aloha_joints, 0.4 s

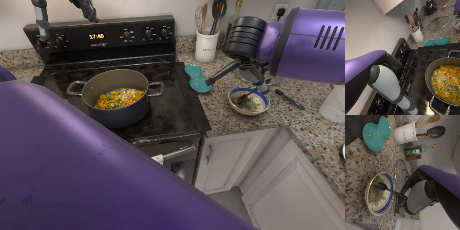R joints 102 0 -96 92 -134 95 -132, 789 78 116, 34 -55 -77, 86 51 1, 0, tips 30 63 196, 31 99 198, 11 79 109, -17 75 98, -39 73 89. L joints 10 70 52 118 83 -115 13, 462 751 312, 0 0 -100, -100 0 0, 168, tips 26 19 216, 37 -182 218, 7 -183 219, -22 -184 213, -49 -181 180. Torso joints 430. Camera 120 47 547, 56 40 -73, 57 -82 -1
[0.174, 1.230, 0.907, 2.054, 1.451, -2.000, 0.225, 1.00, 0.026, 0.019, 0.216, 0.037, -0.182, 0.218, 0.007, -0.183, 0.219, -0.022, -0.184, 0.213, -0.049, -0.181, 0.180, 1.775, -0.008, -1.681, 1.609, -2.341, 1.652, -2.299, 0.00, 0.030, 0.063, 0.196, 0.031, 0.099, 0.198, 0.011, 0.079, 0.109, -0.017, 0.075, 0.098, -0.039, 0.073, 0.089, 0.430]

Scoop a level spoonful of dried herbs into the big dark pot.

[0.175, 1.231, 0.906, 2.054, 1.452, -2.000, 0.225, 1.00, 0.026, 0.018, 0.216, 0.037, -0.182, 0.218, 0.007, -0.183, 0.219, -0.022, -0.184, 0.213, -0.049, -0.181, 0.180, 1.688, 0.143, -1.555, 1.676, -2.287, 1.505, -2.252, 0.00, 0.031, 0.068, 0.193, 0.032, 0.094, 0.196, 0.011, 0.079, 0.109, -0.018, 0.076, 0.099, -0.038, 0.073, 0.089, 0.430]
